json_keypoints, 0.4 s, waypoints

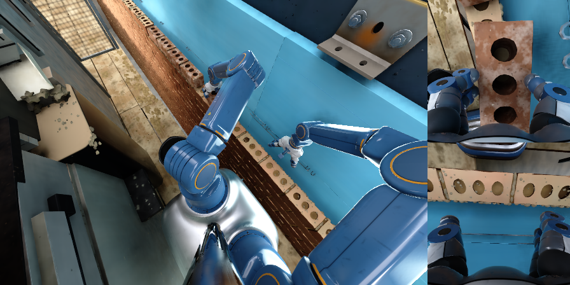R 443 60 658, 0 0 -100, 0 100 0, 115, tips 0 -72 116, 15 70 117, -15 70 117. L 413 632 619, 9 33 -94, 98 -18 3, 68, tips 0 50 115, 15 -37 117, -17 -44 117. Camera 15 48 1317, 25 35 -90, 82 -57 0
{"right": {"points": [443.1, 59.9, 777.6, 443.2, -7.2, 657.4, 443.3, 127.4, 657.7], "thumb": [0.0, -71.6, 115.8], "index": [15.3, 70.4, 117.4], "middle": [-15.3, 70.4, 117.4]}, "left": {"points": [402.2, 592.2, 731.2, 456.4, 623.9, 620.0, 370.3, 640.1, 617.2], "thumb": [0.0, 49.5, 115.3], "index": [14.5, -37.3, 117.2], "middle": [-17.0, -44.0, 117.3]}}

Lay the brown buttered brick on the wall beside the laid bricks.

{"right": {"points": [443.6, 61.1, 777.2, 443.6, -6.2, 657.2, 443.7, 128.4, 657.2]}, "left": {"points": [410.1, 645.4, 723.0, 448.1, 685.8, 610.6, 375.6, 688.2, 610.3], "thumb": [0.0, 31.8, 113.8], "index": [15.1, -32.0, 115.3], "middle": [-15.0, -34.8, 116.4]}}
